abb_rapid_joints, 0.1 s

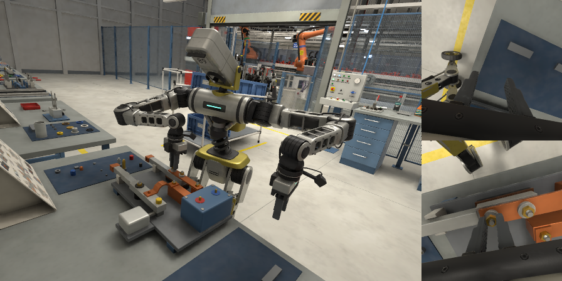R joints 70 33 -84 133 -106 97 114, 277 -82 112, 0 0 -100, 28 96 0, 16. L joints 118 79 -121 105 -86 85 -72, 389 413 167, 0 0 -100, 100 -9 0, 45. Torso joints 427. Base. Camera 1031 489 588, -83 -44 -34, -50 86 10
T_ROB_R: MoveAbsJ [70.0,33.2,-84.1,132.6,-105.9,97.4,113.5], vmax, fine, tool0;
T_ROB_R: g_MoveTo 16.4;
T_ROB_L: MoveAbsJ [117.8,79.2,-121.5,104.6,-86.0,84.9,-71.5], vmax, fine, tool0;
T_ROB_L: g_MoveTo 45.5;
Set_torso [426.5];
Set_base [0.0,0.0,0.0];

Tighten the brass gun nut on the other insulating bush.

T_ROB_R: MoveAbsJ [68.2,33.0,-82.4,132.8,-106.6,99.0,142.3], vmax, fine, tool0;
T_ROB_R: g_MoveTo 12.5;
T_ROB_L: MoveAbsJ [117.9,79.3,-121.5,104.6,-86.0,85.0,-71.5], vmax, fine, tool0;
Set_base [0.1,0.0,0.0];
